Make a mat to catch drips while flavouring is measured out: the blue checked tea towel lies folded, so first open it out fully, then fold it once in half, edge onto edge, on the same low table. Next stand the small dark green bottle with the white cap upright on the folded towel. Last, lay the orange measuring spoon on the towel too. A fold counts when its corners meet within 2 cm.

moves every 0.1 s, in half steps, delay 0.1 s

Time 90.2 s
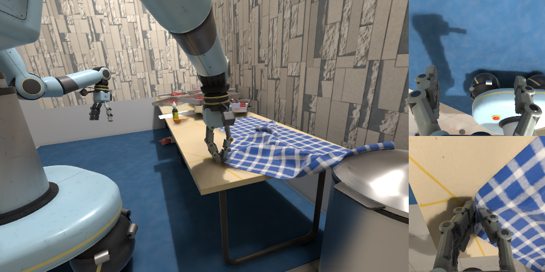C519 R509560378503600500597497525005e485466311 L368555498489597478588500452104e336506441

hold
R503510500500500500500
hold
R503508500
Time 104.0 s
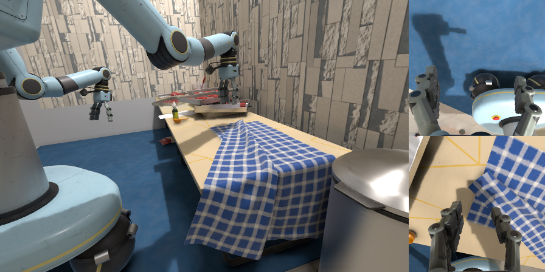C519 R525537462499600499558500419046e477487399 L368555498489597479588500452104e336506441

R504504505
hold
hold
R501506498500494500503
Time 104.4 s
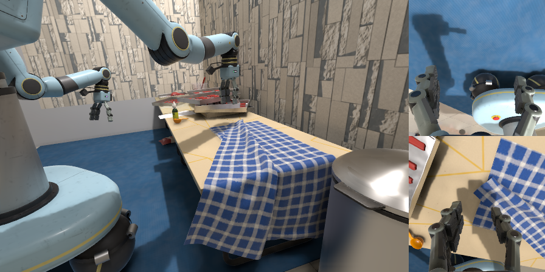C519 R526537465499600500555500417046e478485402 L368555498489597478588500452104e336506441

R505508496500488500504
R509512494500478500500
R510516493501470498500
R513518492501464498500
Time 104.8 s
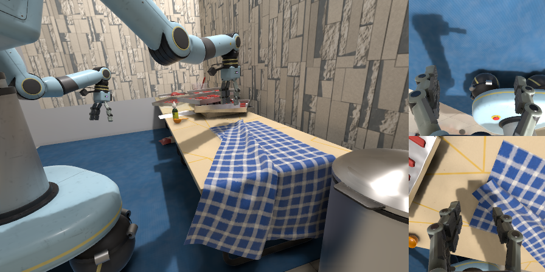C519 R527539464499600500562500422050e478485402 L368555498489597478588500452104e336506441

R514520491500462500504
R516518492500462500500
R513518492501462498500
R513518492501462498500
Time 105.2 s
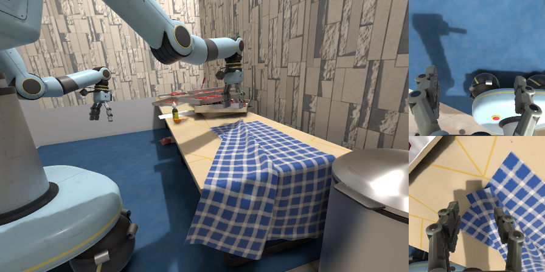C519 R529542463499600500579501439054e480484401 L368555498489597478588500452104e336506441

R514520491498462499503
R514520491500462500500
R514520491501462498500
R513520492501464498500
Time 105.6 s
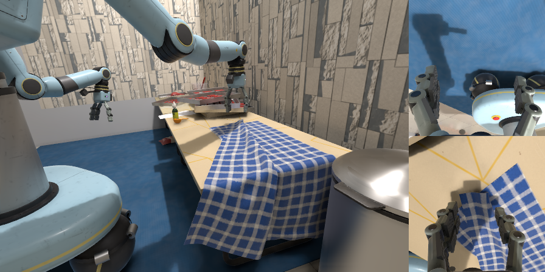C519 R533546461499600500594501467057e481483401 L368555498489597478588500452104e336506441

R512520494501466498500
R511526495500474500500
R508532496500484500500
R503536500500492500500
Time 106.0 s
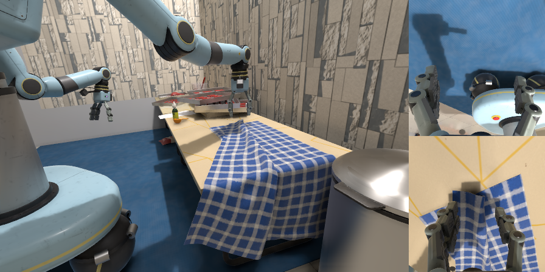C519 R535551459500600500600500490057e482482401 L368555498489597478588500452104e336506441

R500536500
R499528502
R500518500
R502508501
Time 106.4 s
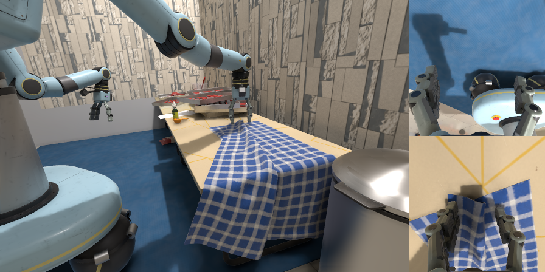C519 R535558459499600500600501494057e482480404 L368555498489597478588500452104e336506441

hold
hold
R501502498500500500490
hold
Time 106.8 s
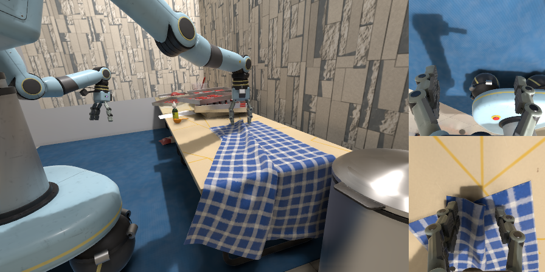C519 R536559459500600500600500494057e482479405 L368555498489597478588500452104e336506441

hold
R500502500
R500502500500500500488
hold
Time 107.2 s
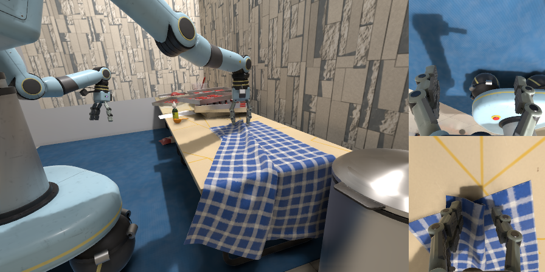C519 R536559459499600500600501494047e483479405 L368555498489597478588500452104e336506441

hold
hold
R500502500500500500489
hold
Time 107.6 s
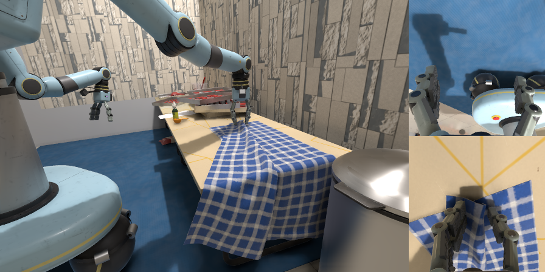C519 R536559459499600500600501494035e483479405 L368555498489597478588500452104e336506441

hold
hold
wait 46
R502502501501500498490
R502502501501500498490
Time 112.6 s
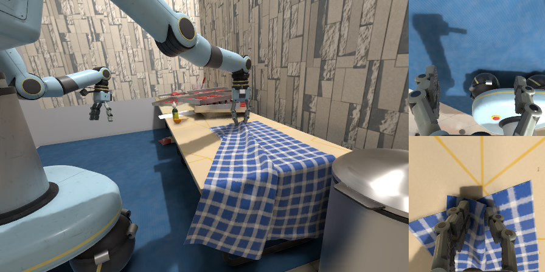C519 R536559459500600500600500494024e483479405 L368555498489597478588500452104e336506441

R500502500500500500490
R500500500500500500497
hold
hold
